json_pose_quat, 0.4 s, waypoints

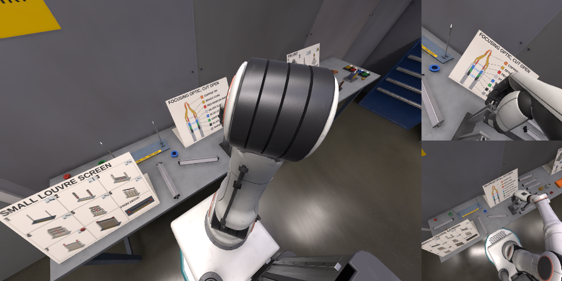R 423 -278 185, 0 0 -100, 100 -1 0, 15, tips 22 48 176, 34 85 178, 9 84 178, -14 57 89, -30 56 80. Base. Head -34 52. Camera 3 113 778, 51 -34 -79, -56 -83 0
{"arm": {"position": [0.423, -0.278, 0.185], "rotation": [0.002, -0.711, -0.704, -0.001], "gripper": 0.015, "thumb": [0.022, 0.048, 0.176], "index": [0.034, 0.085, 0.178], "middle": [0.009, 0.084, 0.178], "ring": [-0.014, 0.057, 0.089], "little": [-0.030, 0.056, 0.080]}, "base": [0.000, 0.000, 0.000], "head": [-0.592, 0.907]}

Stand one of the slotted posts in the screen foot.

{"arm": {"position": [0.424, -0.279, 0.187], "gripper": 0.000, "thumb": [0.023, 0.066, 0.170], "index": [0.033, 0.076, 0.175], "middle": [0.008, 0.074, 0.174], "ring": [-0.015, 0.058, 0.082], "little": [-0.030, 0.058, 0.075]}}
